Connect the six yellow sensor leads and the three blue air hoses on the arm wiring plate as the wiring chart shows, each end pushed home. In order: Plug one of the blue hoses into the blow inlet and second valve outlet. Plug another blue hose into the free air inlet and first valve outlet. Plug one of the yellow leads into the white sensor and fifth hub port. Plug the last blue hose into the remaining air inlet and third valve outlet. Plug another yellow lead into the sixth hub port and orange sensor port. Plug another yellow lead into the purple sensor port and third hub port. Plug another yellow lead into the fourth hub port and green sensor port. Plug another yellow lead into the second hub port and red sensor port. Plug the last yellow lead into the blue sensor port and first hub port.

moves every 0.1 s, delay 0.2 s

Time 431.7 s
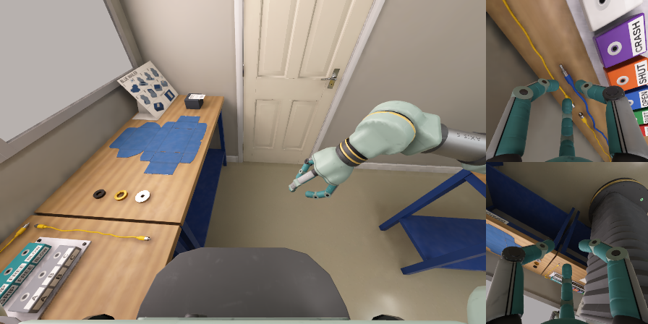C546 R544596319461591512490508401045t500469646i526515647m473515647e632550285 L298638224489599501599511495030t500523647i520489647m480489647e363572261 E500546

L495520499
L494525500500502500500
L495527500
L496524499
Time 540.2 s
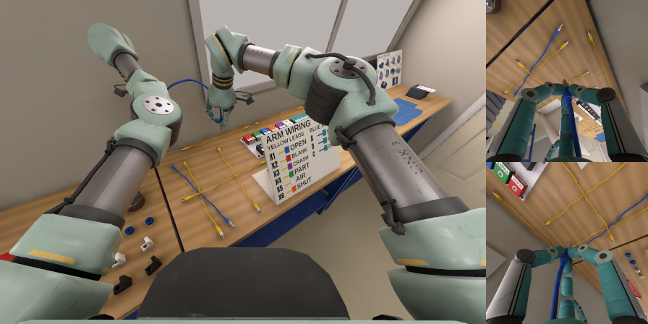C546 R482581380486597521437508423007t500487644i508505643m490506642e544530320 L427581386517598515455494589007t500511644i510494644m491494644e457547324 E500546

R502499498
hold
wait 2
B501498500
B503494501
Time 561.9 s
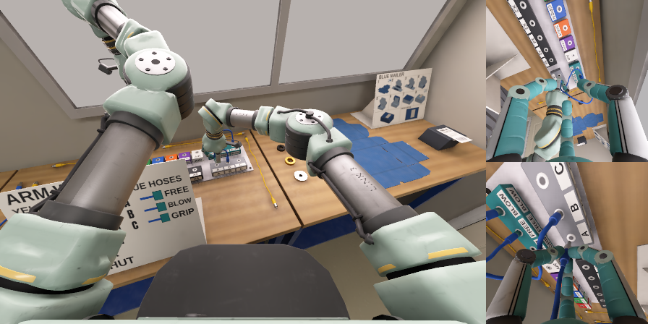C546 R472622374487597521438509422007t500487644i509505643m491507643e538555323 L433561376517598515456494589038t500527647i523487646m477486647e469527318 E500546

R503510498499501500500
R503512498
R503513498
R503514498
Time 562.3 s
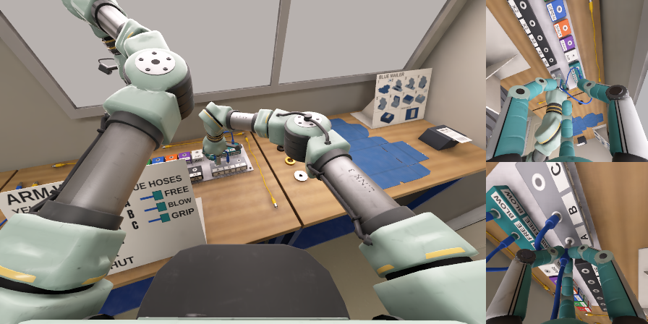C546 R472625374488597521437509422007t500487644i509505643m491507643e538557322 L433561376517598515455494589038t500527647i523487646m477486647e469527318 E500546

R503516498
R503518498
R503516498
R503515499
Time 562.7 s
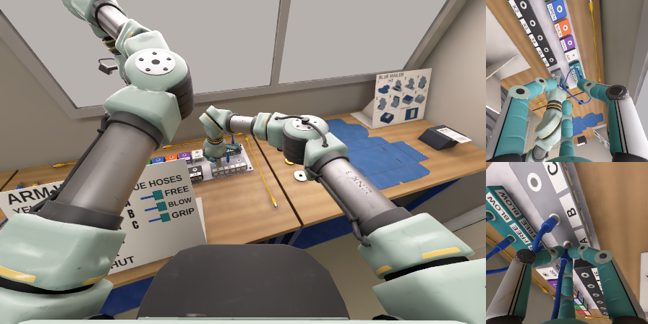C546 R472628374488597521438509422007t500487643i508505643m491507642e537558323 L433561376517598515456494589038t500527647i523487646m477486647e469527319 E500546

hold
R503508499
R503503498
R503501498
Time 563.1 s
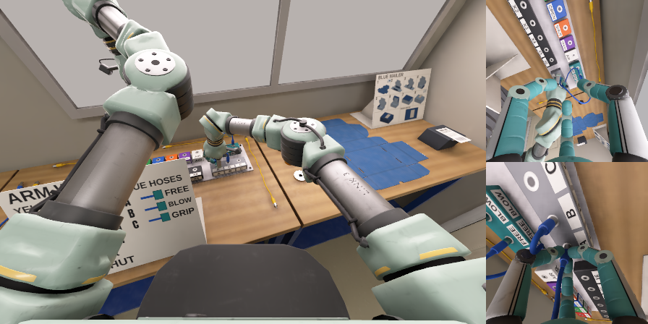C546 R472629375488597521438510422007t500487644i509505642m491507642e536559323 L433561377517598515456494589038t500527647i523487646m477486647e468527319 E500546

R503499498
hold
hold
hold
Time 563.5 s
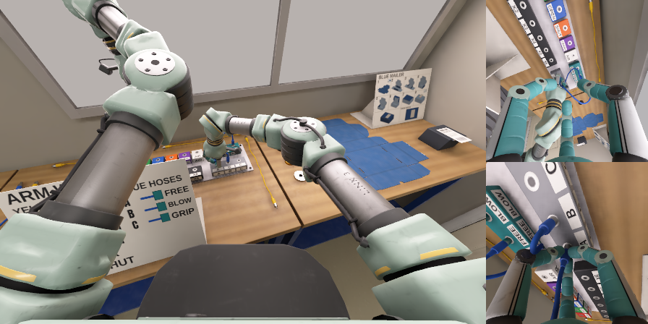C546 R472629374488597521438509422007t500487644i509505643m491507642e537559322 L433561376517598515455494589038t500527647i523487646m477486647e469527319 E500546

R503499498
hold
hold
R503498498
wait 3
Rt500522486i474485478m526484479
Rt500509495i488493492m512492492
Rt500492502i507504502m493502502
Rt500486503i515508504m486507504
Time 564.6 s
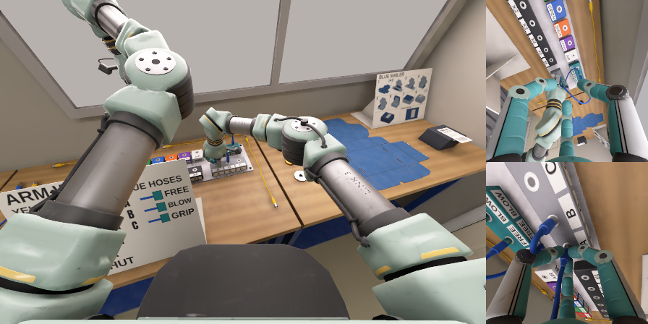C546 R472629374488597521438509422008t500487644i509505643m490507643e537559322 L433561376517598515456494589038t500527647i523487646m477486647e469527318 E500546

Rt500486503i516510504m485508504
Rt500488502i511506502
Rt500492501i504502500m496502500
hold
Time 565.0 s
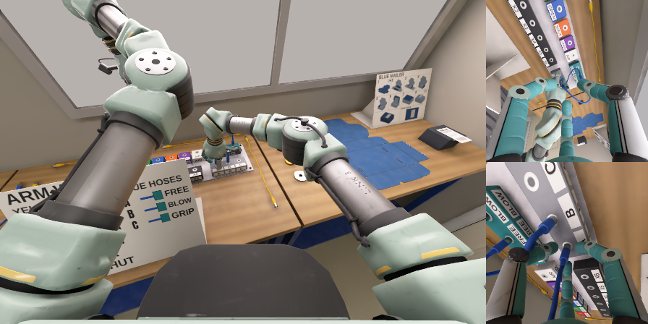C546 R472628374488597521438509422038t500473647i523514647m477514647e537558322 L433561376517598515456494589038t500527647i523487646m477486647e469527319 E500546

Ri499500500m501499500
Rt500499500
Rt500500501
Rt500501500
R503499499t500502500
Rt500502500
R503494499t500502500 L502496499
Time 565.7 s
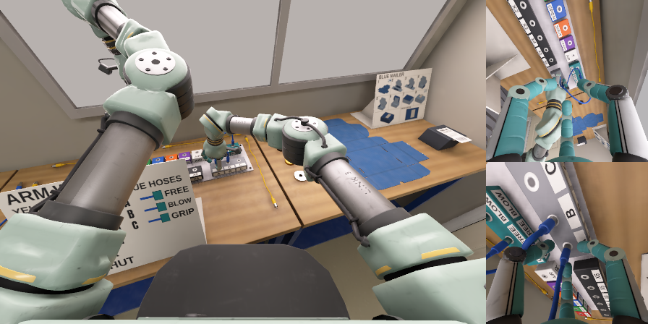C546 R472628374488597521438509422039t500471647i523514647m477514647e537559322 L433561376517598515456494589038t500527647i523487646m477486647e469527318 E500546

R503486499 L502493498
R503474499 L502488498
R503460499 L501484498
R502448499 L501480498e489485498
R502439499t500499500 L501477498e488482496
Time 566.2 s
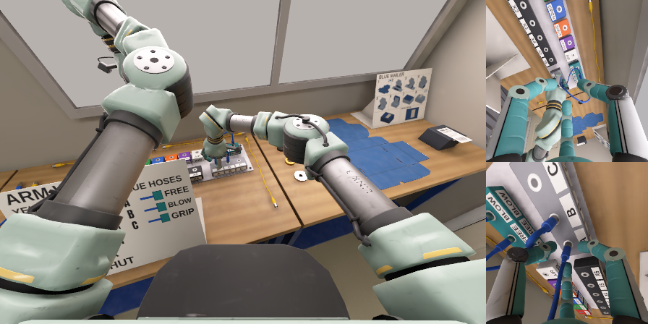C546 R473625374488597520437508422038t500474647i523514647m477513647e538555322 L434559376517598515456494589038t500527647i523487646m477486647e468525318 E500546

R501435499 L501474498
R501434498 L501474498
R501436498 L501474498
R500440498 L501476498
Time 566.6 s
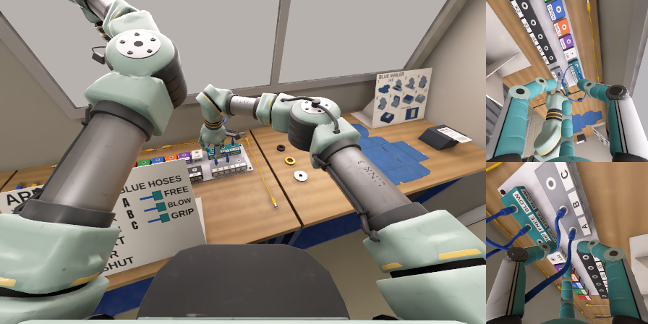C546 R473607374488597520437508423038t500473647i523514647m477513647e539543322 L433552376516598514455494589038t500527647i523487646m477486647e465519316 E500546

R501449498 L501480498
R501461498 L501484498e489489497
R501474498 L501489498e491492498
R501485498
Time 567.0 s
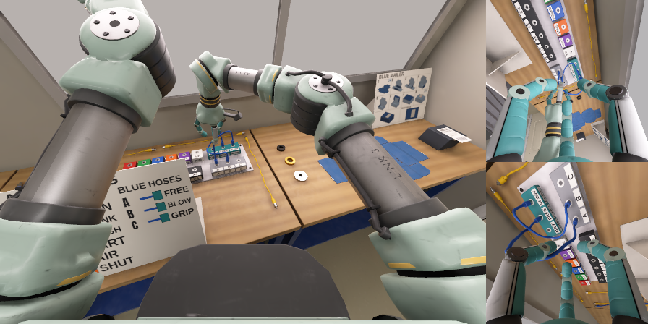C546 R473589374488597520437508423038t500473647i523514647m477513647e537533320 L433546376517598514455494589038t500527647i523487646m477486647e463514315 E500546

hold
hold
hold
hold
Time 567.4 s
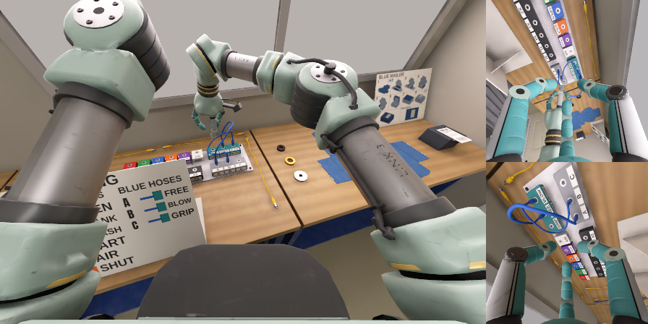C546 R473585374488597520437508423038t500473647i523514647m477513647e537531320 L433544376517598515456494589038t500527647i523487646m477486647e462513314 E500546

hold
hold
R502499498
hold
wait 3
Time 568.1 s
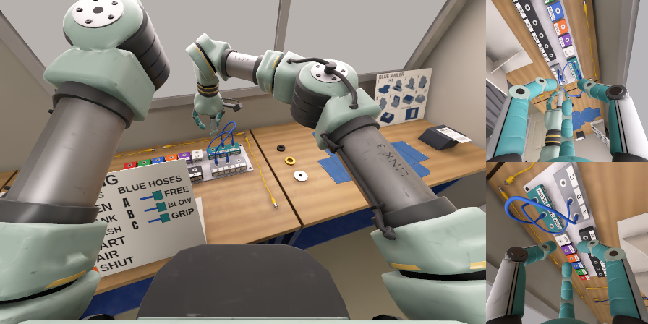C546 R473585374488597520437508423038t500473647i523514647m477513647e537531319 L433544376517598515456494589038t500527647i523487646m477486647e462513314 E500546

hold
R502499498
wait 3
R505497494500499501500t500497500i503502500m497502500 L498499493t500501500i501499500m499500500
R510495488500498501500 L492499487499499501500
R519491478501496502500 L484498476498498502500
R527487468502494503500 L476497466496497503500
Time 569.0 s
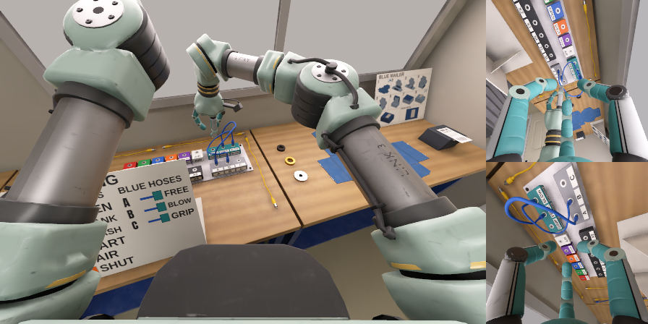C546 R473585373487597520437508422041t500471647i524514647m475514647e539531320 L433544376517598515455494589039t500528647i524486647m476486647e463512314 E500546

R536483457503493505500 L467497455495496504500
R542479450503491506500 L460498447494496505500
R546478445503491506500 L455498442494495506500
R547477443503490506500 L453498440494495506500
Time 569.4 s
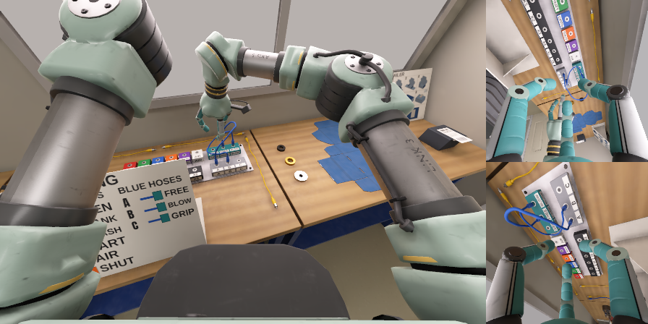C546 R482580362482596522443508418045t500470647i526515647m474515647e558527320 L423544364513599511452496588040t500528647i524486647m476486647e465509311 E500546

R547477443503490506500 L453498440494495507500
R547478443503490506500 L453499441494495506500
R544480447503491505500 L457499445494495506500
R539482453503492504500 L461499451495496505500
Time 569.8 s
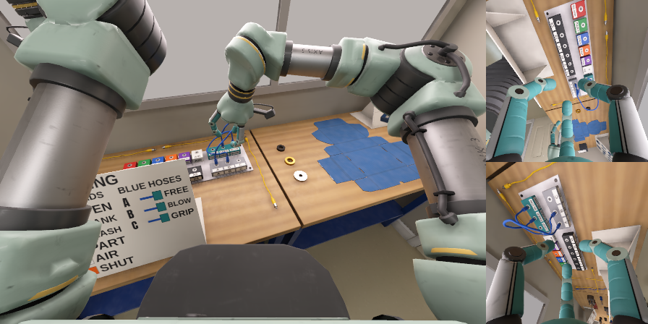C546 R495574348474594523450508414045t500470647i526516647m474515647e581524316 L410544348507600506448498585040t500528647i524486647m476486647e463504309 E500546

R530485463502494503500 L470499462496497504500
R521489473501495502500 L478499472497497503500
R512493484 L487499483
hold
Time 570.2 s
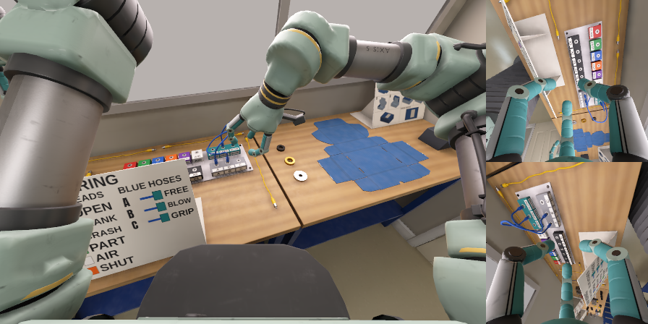C546 R506569334467591524457509410045t500470647i526516647m474515647e595524311 L398544334502600502444499583040t500528647i524486647m476486647e460502309 E500546

R502498497500499500500 L497499496499500501500
R501499498
hold
hold
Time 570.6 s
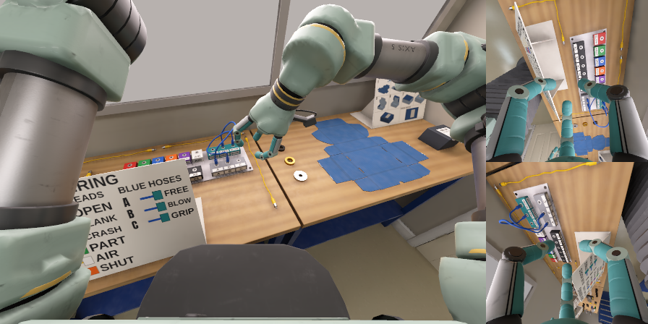C546 R508568331466591524459508409045t500470647i526516647m474515647e597524310 L395544331500600500443500582040t500528647i524486647m476486647e460502309 E500546

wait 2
R499499499 L500499500
hold
R498499499
hold
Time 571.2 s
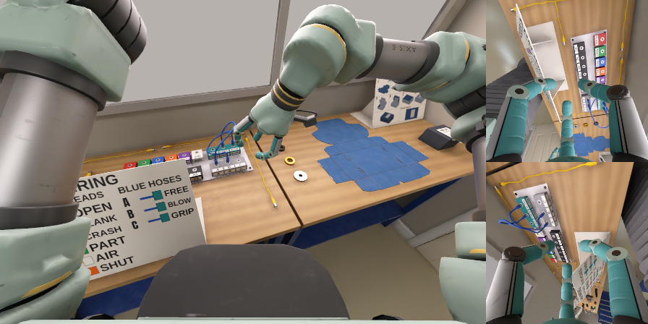C546 R508568331466591524459508409045t500470647i526516647m474515647e597524310 L395544331500600500444500583040t500528647i524486647m476486647e460502309 E500546

hold
hold
hold
B499501499
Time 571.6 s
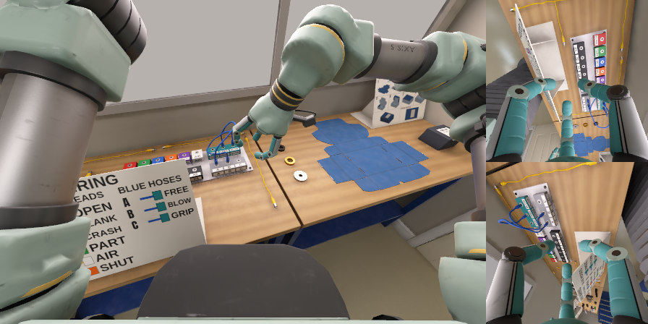C546 R508568331466591524459508409045t500470647i526516647m474515647e597524310 L395544331500600500444500583040t500528647i524486647m476486647e459502309 E500546

L500499499 B497505498
B493511497
B490517495
B486522493
B483528491
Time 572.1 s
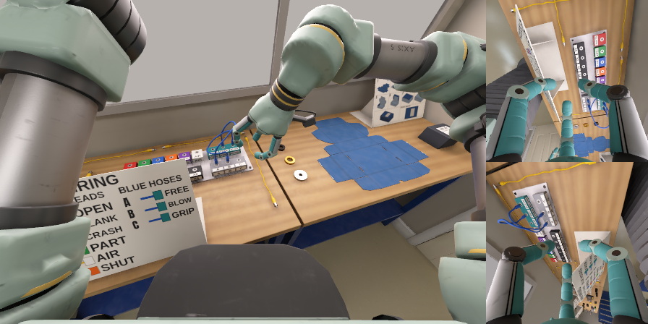C546 R508568331466591524459508409045t500470647i526516647m474515647e594523308 L395544331499600500444500583040t500528647i524486647m476486647e457502307 E500546

B479533489
B476538487
B473543486
B471548485
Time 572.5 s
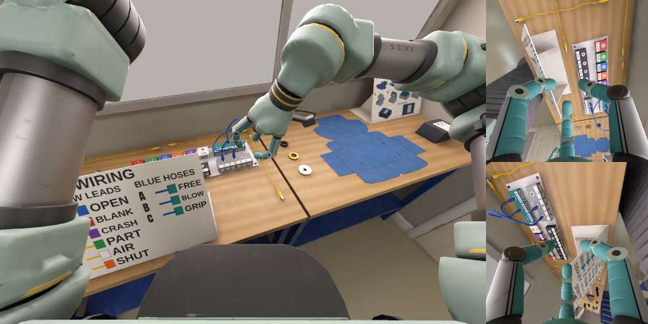C546 R508568331466591524459508409045t500470647i526516647m474515647e596523309 L395544331500600500444500583040t500528647i524486647m476486647e459502308 E500546

B469551483
B467555482
B465558481
R499499499 B463560480
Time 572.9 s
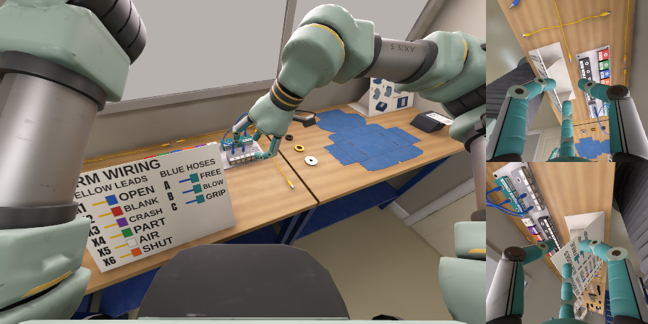C546 R508568331466591524459508409045t500470647i526516647m474515647e596523310 L395544331500600500444500583040t500528647i524486647m476486647e459502309 E500546

B462562480
B461564479
B460565479
B460565479
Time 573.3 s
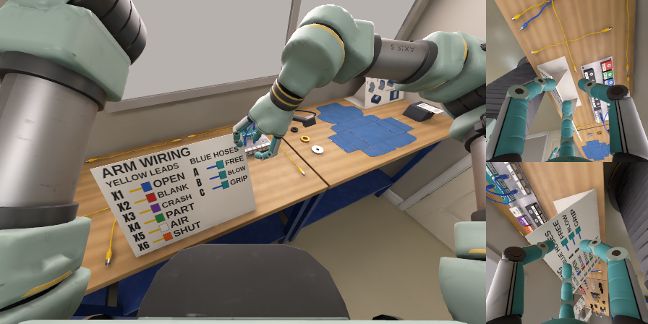C546 R508568331466591524459508409045t500470647i526516647m474515647e594524307 L395544331500600500444500583040t500528647i524486647m476486647e456502307 E500546

B461565479
B461565479
B462563479
B463561480
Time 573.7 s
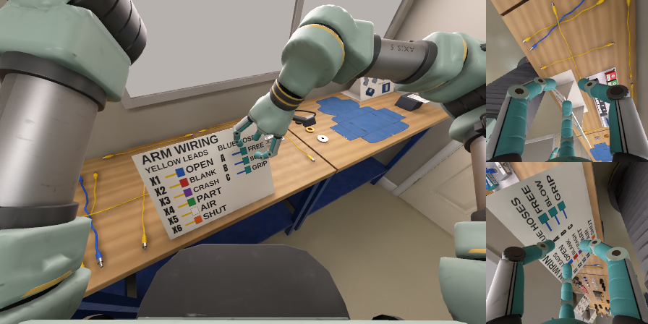C546 R508568332466591524459509409045t500470647i526516647m474515647e594524308 L395544331500600500444500583040t500528647i524486647m476486647e457502307 E500546

B464559481
B465556482
B468552483
B470549484
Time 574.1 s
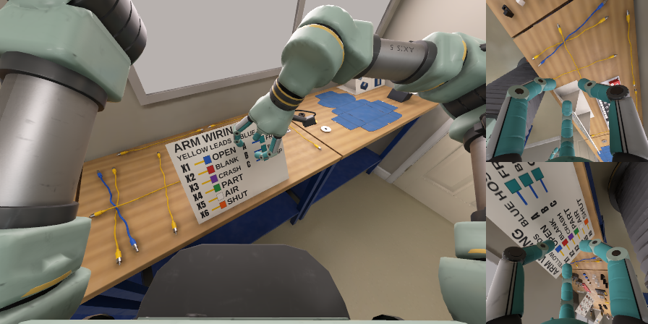C546 R508568332467591524459509409045t500470647i526516647m474515647e597524310 L395544331500600500444500583040t500528647i524486647m476486647e460502309 E500546

B473545485
B475540487
B478535489
B481530490
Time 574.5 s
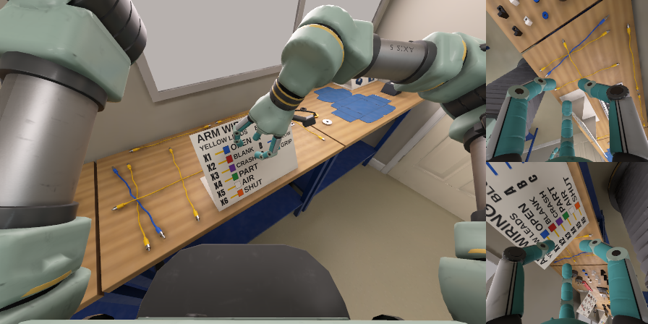C546 R508568332467591524459509409045t500470647i526516647m474515647e596524309 L395544332500600500444500583040t500528647i524486647m476486647e458502308 E500546

B485525491
B488519494
B492514496
B495508498
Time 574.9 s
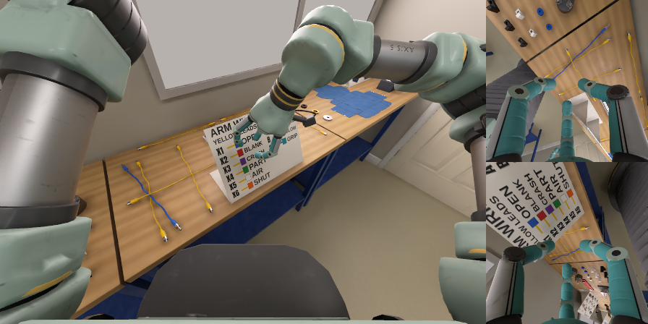C546 R508568332467591524459509409045t500470647i526516647m474515647e597524310 L395544332500600500444500583040t500528647i524486647m476486647e460502309 E500546

hold
hold
hold
hold
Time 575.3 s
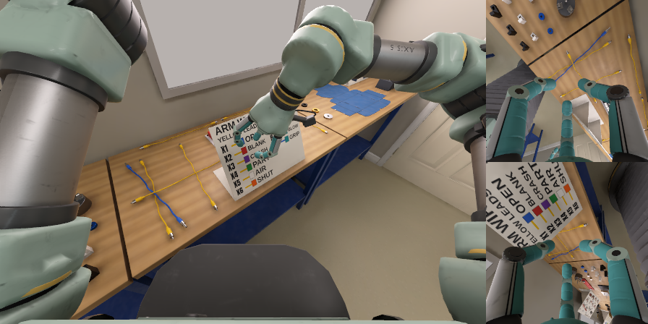C546 R508568332467591524459508409045t500470647i526516647m474515647e597524310 L395544332500600500444500583040t500528647i524486647m476486647e460502309 E500546

hold
hold
hold
hold
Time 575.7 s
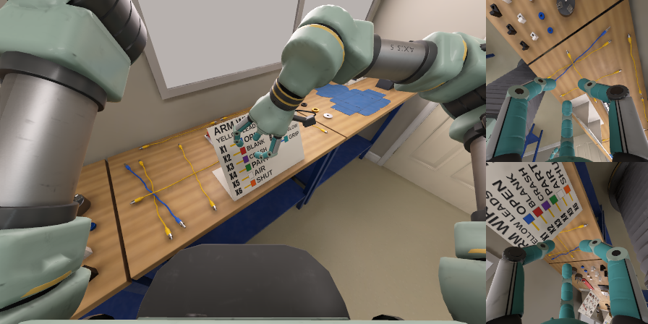C546 R508568331466591524459508409045t500470647i526516647m474515647e597524310 L395544331500600500444500583040t500528647i524486647m476486647e459502309 E500546

hold
L501505499
L501513499
R501499499 L501528499
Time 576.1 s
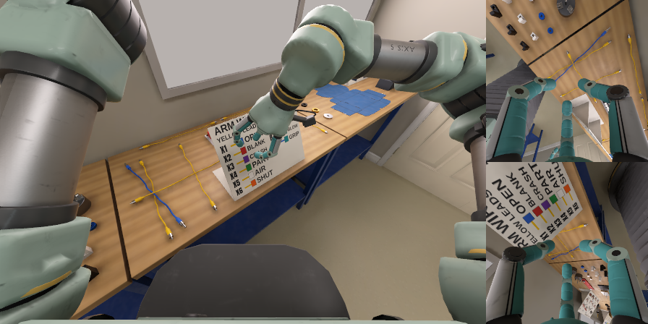C546 R508568331466591524459508409045t500470647i526516647m474515647e597524310 L395544331500600500444500583040t500528647i524486647m476486647e459502309 E500546

L501541499
R502499500 L502556500
R503499500 L502566500
R503499500 L502572500
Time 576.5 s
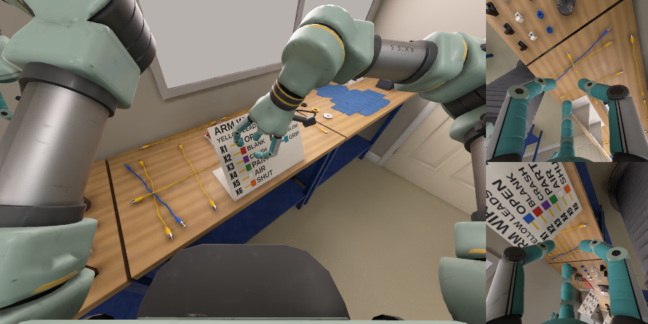C546 R508568332466591524459509409045t500470647i526516647m474515647e597524310 L395553331500600500444500583040t500528647i524486647m476486647e462510313 E500546

R503499500 L502574500
R502499500 L502575500
R502499500 L502576499
R502499500 L502576499
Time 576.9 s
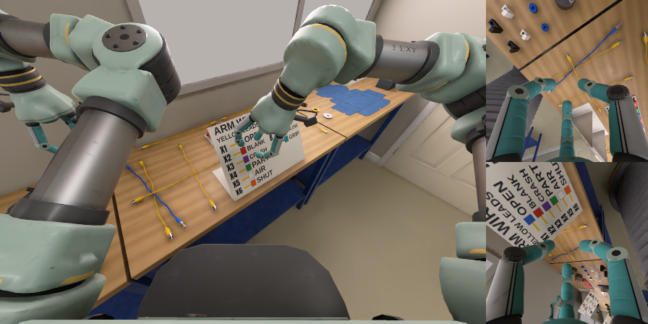C546 R509568332466591524459508409045t500470647i526516647m474515647e598524309 L396575332500600500444500583040t500528647i524486647m476486647e465526319 E500546

R503499500 L503576499
R503498500 L503576500
R503498500 L503575500
L502570500
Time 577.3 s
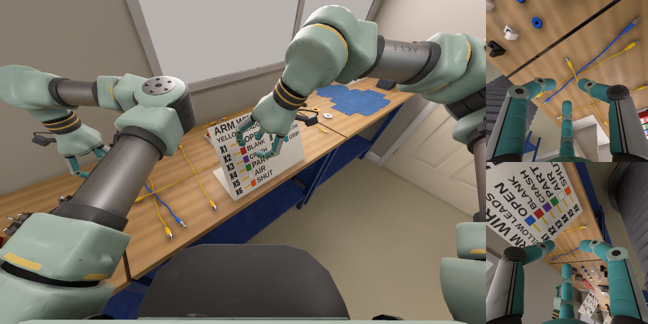C546 R510568332466591524459508409045t500470647i526516647m474515647e598524309 L397602332500600500444500583040t500528647i524486647m476486647e466545323 E500546

R502499500 L502562499
L501548499
L501534499
L501519499
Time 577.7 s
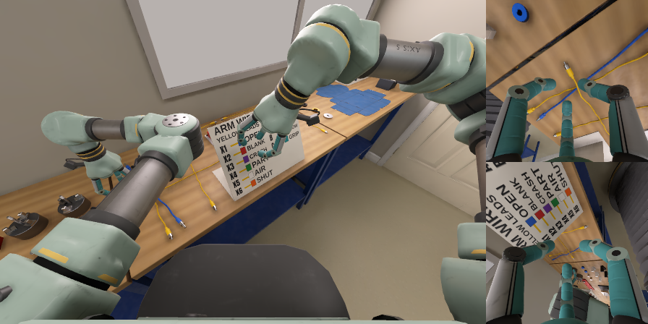C546 R510568333466591524459508409045t500470647i526516647m474515647e599524309 L397621333500600499444500583040t500528647i524486647m476486647e467562322 E500546

hold
hold
hold
hold
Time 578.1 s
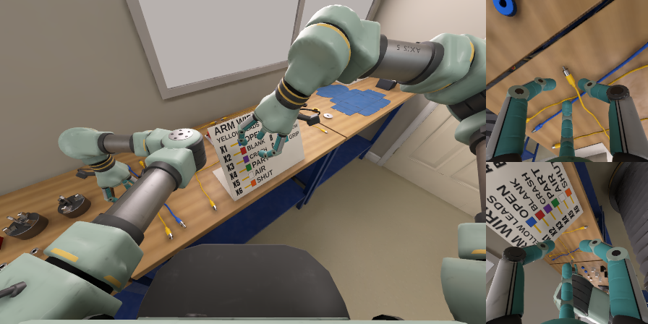C546 R511568333466591524459508409045t500470647i526516647m474515647e599524309 L398628333500600500444500583040t500528647i524486647m476486647e467566322 E500546

L499503499500501500500
L499508499
L499515499500502500500
L499521499500502500500
L499525499501503500500
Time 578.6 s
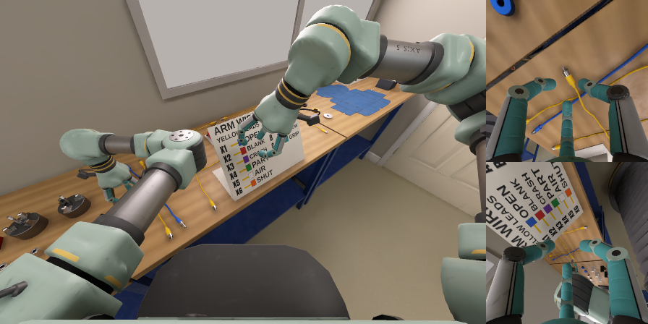C546 R511568333466591524459508409045t500470647i526516647m474515647e599524309 L398629333500600500444500583040t500528647i524486647m476486647e467568321 E500546

L499527498t500495500i497502500m504502500
L499524498501502500500i496503500m505502500
L499519498t500495500m505502500
L500512499t500495500i496502500m505503500
